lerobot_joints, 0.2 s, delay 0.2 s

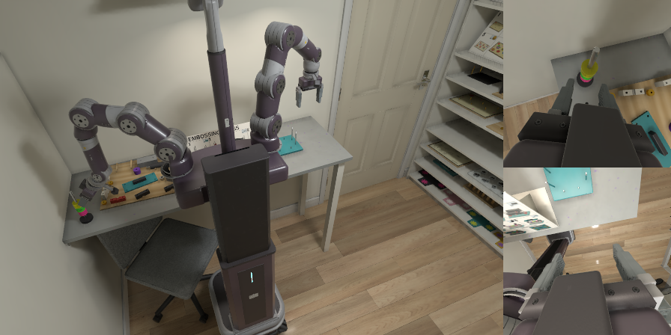R joints 59 11 -1 117 0 53 -59, 230 -470 387, 0 0 -100, 0 -100 0, 94. L joints 67 43 27 107 -4 -37 0, 246 614 142, 28 59 -76, 90 -44 0, 48. Torso joints 958. Base. Camera -912 182 1094, 73 -22 -65, -33 -94 -5
{"right_j1.pos": 59.0, "right_j2.pos": 11.3, "right_j3.pos": -1.2, "right_j4.pos": 117.4, "right_j5.pos": -0.1, "right_j6.pos": 52.6, "right_j7.pos": -59.0, "right_grip.pos": 100, "left_j1.pos": 67.4, "left_j2.pos": 42.5, "left_j3.pos": 27.4, "left_j4.pos": 106.8, "left_j5.pos": -3.6, "left_j6.pos": -37.4, "left_j7.pos": 0.4, "left_grip.pos": 51, "t1.pos": 958.1, "forward.pos": 0.0, "left.pos": 0.0, "turn_left.pos": 0.0}

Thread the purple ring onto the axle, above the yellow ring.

{"right_j1.pos": 58.9, "right_j2.pos": 11.4, "right_j3.pos": -1.2, "right_j4.pos": 117.3, "right_j5.pos": -0.1, "right_j6.pos": 52.6, "right_j7.pos": -58.9, "right_grip.pos": 100, "left_j1.pos": 65.1, "left_j2.pos": 41.7, "left_j3.pos": 28.2, "left_j4.pos": 108.2, "left_j5.pos": -3.7, "left_j6.pos": -38.7, "left_j7.pos": 0.2, "left_grip.pos": 51, "t1.pos": 958.1, "forward.pos": -0.1, "left.pos": -0.1, "turn_left.pos": 0.0}
